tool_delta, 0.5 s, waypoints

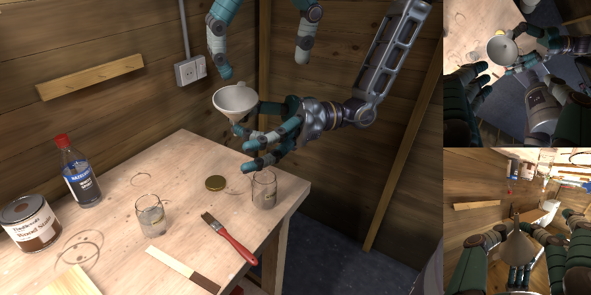R 24 363 636, -98 -6 -17, 16 19 -97, 12, tips 0 -23 231, 37 124 232, 0 17 234, -37 124 232. L 76 169 577, 0 100 0, 99 0 16, 144, tips 0 88 232, 37 -85 234, 0 -85 234, -37 -85 234. Camera 604, -4 56 82, 100 7 0

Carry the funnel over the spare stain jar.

R523550452501499521488t500511495i500500500m500485494r500501500 L500500500500500500501t500500500i500500500m500500500r500500500
